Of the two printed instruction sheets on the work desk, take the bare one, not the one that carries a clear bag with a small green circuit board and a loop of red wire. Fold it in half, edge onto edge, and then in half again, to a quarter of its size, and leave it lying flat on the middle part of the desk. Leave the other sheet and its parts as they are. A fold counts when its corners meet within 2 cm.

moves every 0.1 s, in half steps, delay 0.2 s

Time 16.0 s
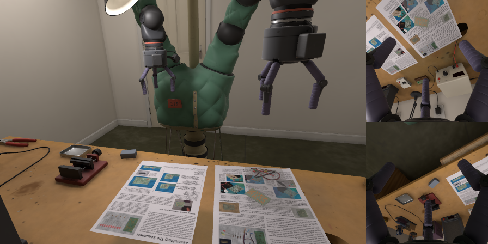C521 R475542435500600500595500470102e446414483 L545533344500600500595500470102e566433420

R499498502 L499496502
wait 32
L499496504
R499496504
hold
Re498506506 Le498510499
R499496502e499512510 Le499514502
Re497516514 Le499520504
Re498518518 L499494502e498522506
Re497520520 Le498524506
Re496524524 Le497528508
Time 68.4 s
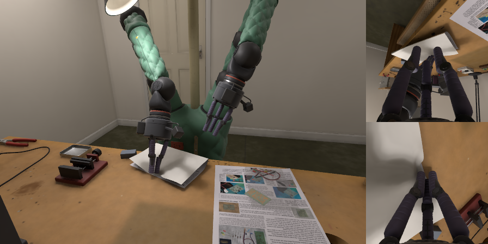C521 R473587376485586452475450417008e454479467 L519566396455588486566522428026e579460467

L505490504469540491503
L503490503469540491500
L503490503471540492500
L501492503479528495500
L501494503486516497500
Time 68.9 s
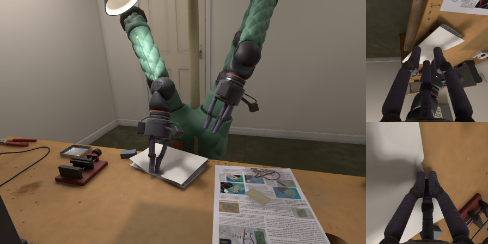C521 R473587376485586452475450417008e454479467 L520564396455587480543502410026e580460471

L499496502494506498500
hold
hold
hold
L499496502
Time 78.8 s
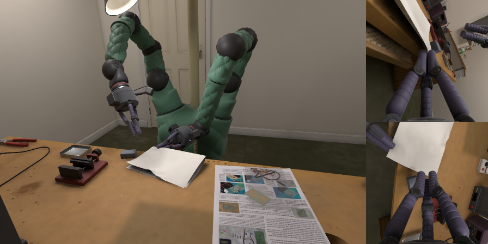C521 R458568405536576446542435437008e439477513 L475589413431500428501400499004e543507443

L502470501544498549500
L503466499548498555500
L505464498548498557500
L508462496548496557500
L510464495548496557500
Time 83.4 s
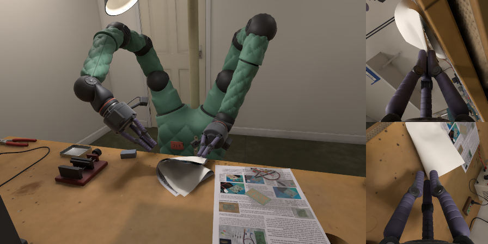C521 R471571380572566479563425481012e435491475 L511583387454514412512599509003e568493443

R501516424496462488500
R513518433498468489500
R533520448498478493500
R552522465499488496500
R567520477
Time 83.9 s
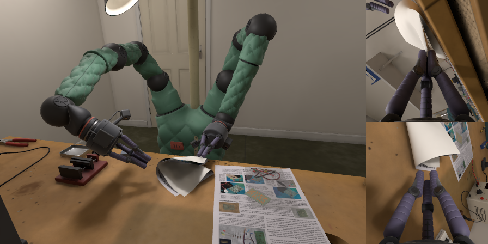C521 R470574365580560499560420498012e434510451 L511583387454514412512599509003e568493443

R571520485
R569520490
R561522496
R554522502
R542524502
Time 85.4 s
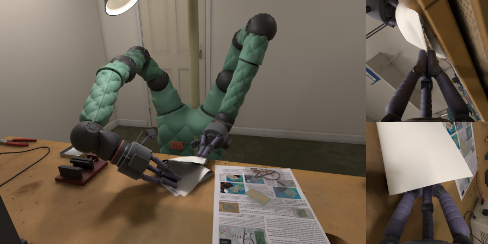C521 R489586361581558503558419502012e444521441 L511583387454514412512599509003e568493443

hold
hold
L498496499501498498500
hold
hold
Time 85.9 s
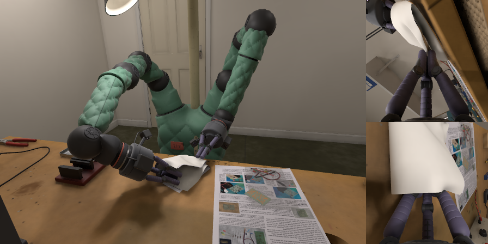C521 R490586364579558520556419515012e446527436 L509583385454520413515598515003e568489444

L499498502
L500498500500500500500
L503502497503502499500
L506504494504506499500
L507506492504506499500
L507506492504506499500
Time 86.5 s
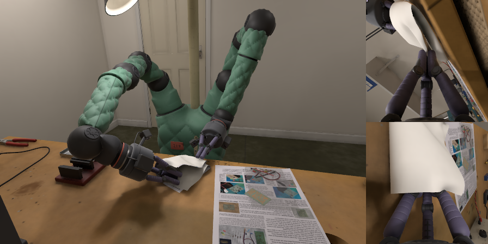C521 R490586364579558521556419515012e447527436 L509583385455520413515598515003e567489444

L504508495504504499500
L503508497504504499500
L503508499
R499496502500500500500 L499496502500500500500
L499492502
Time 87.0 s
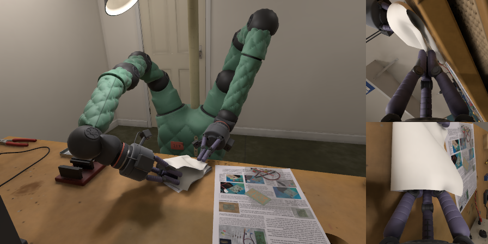C521 R490586364579558521556419515012e447527436 L510585383451523416516597517003e570489444

hold
hold
hold
hold
L501500498503500499500
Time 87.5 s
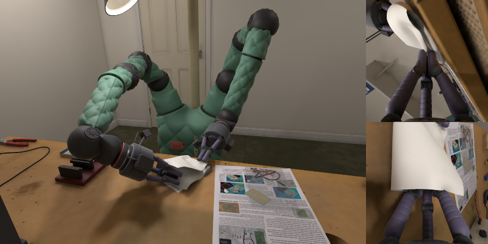C521 R490586364579558521556419515012e447527436 L510585383451523416516597517003e570489444

L501504496
L500506494
L499508496
hold
R499494502
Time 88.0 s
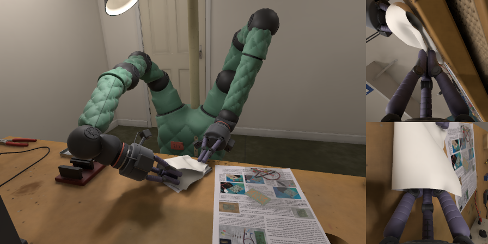C521 R490586364579558521556419515012e447527436 L511585383451524416517597518003e570489444

R495488502
R489480502
R475476500
R463474497 L499498502500502500500
R455476497
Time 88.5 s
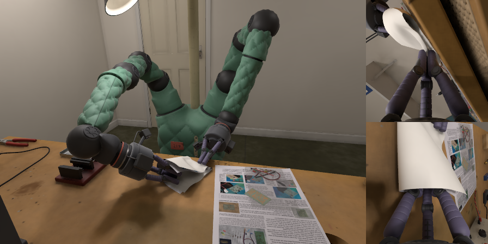C521 R489585364579558521556419515012e446526436 L511586382451524416517597518003e570490443

R450476497
R446472504
R437468510
R429464520
R430462524500502500500
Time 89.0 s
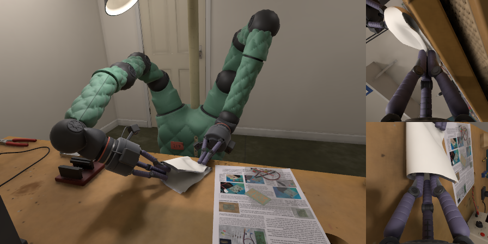C521 R481581363579558521556419515012e443526436 L511586382450524417517597518003e570490443

R446466532499512502500
R468472537501526504500
R488480540500538506500
R497482544501544509500
R502486543501546509500
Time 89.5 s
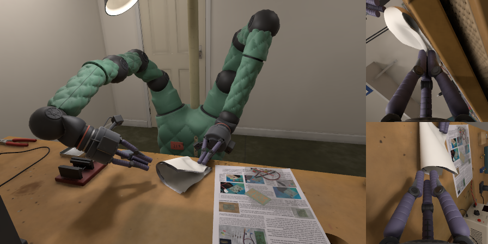C521 R470576367579558518557419514012e436519442 L510586382450524417517597518003e570490443

R504488544501548509500
R504488544501548509500e500430602
R504488544501550509500e506436604
R510488544500550511500
R519490543501548509503
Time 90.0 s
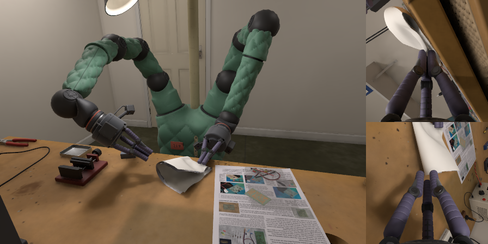C521 R470573375577563492562422493012e433501461 L510586382450524417517597518003e570490443

R537494540503548510503
R554498540505548510503
R565498538505548510503
R572498536505548510494
R572498536505548510500
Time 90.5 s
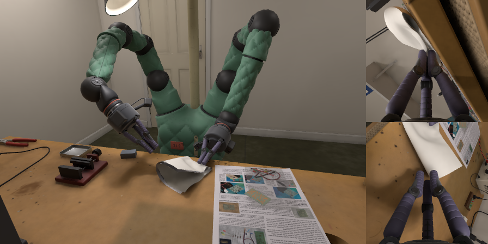C521 R474572383567568469561426471015e437490480 L510586382450524417517597518003e570490443

R573500534506544508500
R572502523504534506500
R566504512
R547504504
hold
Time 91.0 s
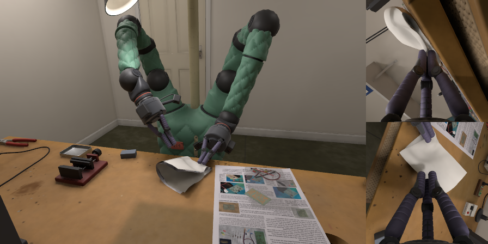C521 R488572390550573453554432451007e444483492 L511586382450524417517597518003e570490442

hold
R504498501500500500500
hold
hold
hold
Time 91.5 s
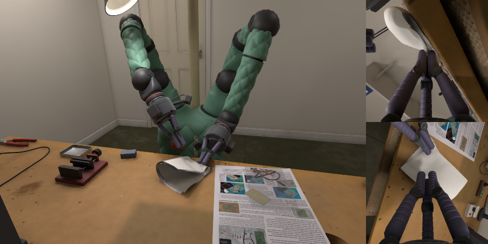C521 R494573390548574452552432448007e446482491 L510586382450524417517597518003e570490443

R507514498500498500500
R514532496500496500500
R514546496
R508546501
R502542505
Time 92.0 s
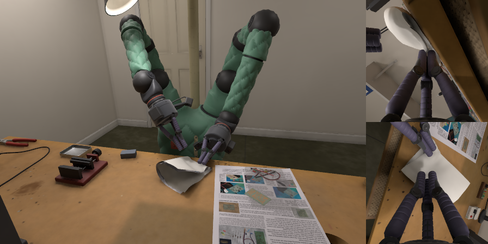C521 R496576389548574453553433449007e447483490 L511586382450524417517597518003e570490443

R498538506
R496532505
R496526505
R498518506
hold
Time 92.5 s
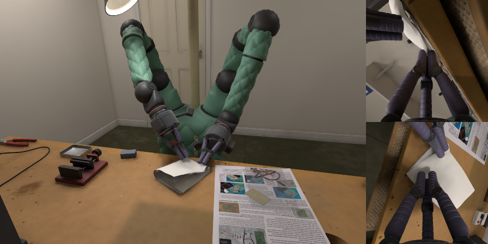C521 R496584389548574453553432449007e447488487 L510586382450524417517597518003e570490443

hold
hold
hold
R499484504
R496466499
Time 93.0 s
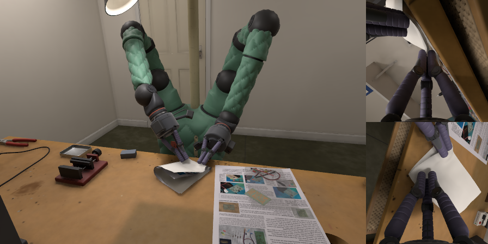C521 R496586389549573452553432449007e448489487 L510586382450524417517597518003e570490442

R481454476
R465456454
R465480454
R473506469
R484526490
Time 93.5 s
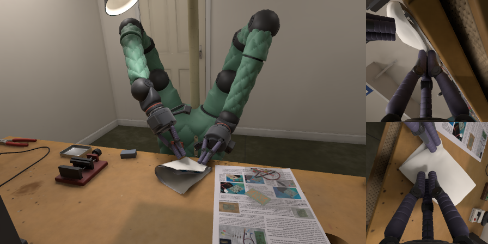C521 R493580385548574453553432449007e447487486 L511586382450524417517597518003e570490442

R491534501
R494530504
R497520503
R499512504
hold
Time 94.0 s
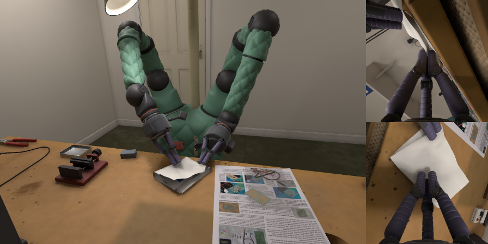C521 R490584383549574453553432449007e446490482 L510586382450524417517597518003e570490443

hold
hold
R498484506
R493468502
R471462486
R450468468
